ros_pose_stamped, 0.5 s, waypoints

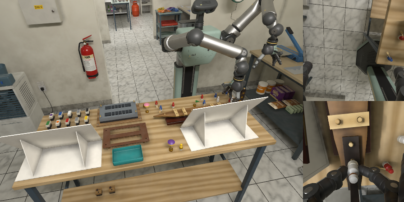R 530 78 107, -3 0 -100, -100 2 3, 12, tips 0 -16 144, 23 85 143, 0 13 147, -23 87 141. L 418 344 266, 0 0 -100, 0 -100 0, 126, tips 0 76 145, 23 -102 129, 0 -74 147, -23 -102 129. Base. Camera 1442 -633 850, -80 15 -58, 20 98 -3
right_pose: {position: {x: 0.5303, y: 0.0778, z: 0.1069}, orientation: {x: 0.700, y: -0.714, z: -0.010, w: 0.010}}
right_gripper: {position: 0.0117}
right_thumb: {thumb_x: 0.0000, thumb_y: -0.0161, thumb_z: 0.1445}
right_index: {index_x: 0.0230, index_y: 0.0846, index_z: 0.1428}
right_middle: {middle_x: 0.0000, middle_y: 0.0134, middle_z: 0.1465}
right_ring: {ring_x: -0.0230, ring_y: 0.0868, ring_z: 0.1415}
left_pose: {position: {x: 0.4180, y: 0.3435, z: 0.2656}, orientation: {x: 1.000, y: 0.000, z: -0.001, w: 0.001}}
left_gripper: {position: 0.1261}
left_thumb: {thumb_x: 0.0000, thumb_y: 0.0755, thumb_z: 0.1450}
left_index: {index_x: 0.0230, index_y: -0.1024, index_z: 0.1292}
left_middle: {middle_x: 0.0000, middle_y: -0.0741, middle_z: 0.1465}
left_ring: {ring_x: -0.0230, ring_y: -0.1024, ring_z: 0.1292}
base: {forward: 0.0000, left: 0.0000, turn_left: 0.000}

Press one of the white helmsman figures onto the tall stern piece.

right_pose: {position: {x: 0.5301, y: 0.0777, z: 0.1024}, orientation: {x: 0.700, y: -0.714, z: -0.010, w: 0.008}}
right_gripper: {position: 0.0000}
right_thumb: {thumb_x: 0.0000, thumb_y: -0.0008, thumb_z: 0.1379}
right_index: {index_x: 0.0230, index_y: 0.0890, index_z: 0.1397}
right_middle: {middle_x: 0.0000, middle_y: -0.0100, middle_z: 0.1351}
right_ring: {ring_x: -0.0230, ring_y: 0.0890, ring_z: 0.1400}
left_pose: {position: {x: 0.4178, y: 0.3438, z: 0.2656}, orientation: {x: 1.000, y: 0.000, z: -0.001, w: 0.000}}
left_thumb: {thumb_x: 0.0000, thumb_y: 0.0757, thumb_z: 0.1449}
left_index: {index_x: 0.0230, index_y: -0.1031, index_z: 0.1287}
left_ring: {ring_x: -0.0230, ring_y: -0.1031, ring_z: 0.1287}
base: {forward: 0.0000, left: -0.0001, turn_left: 0.000}
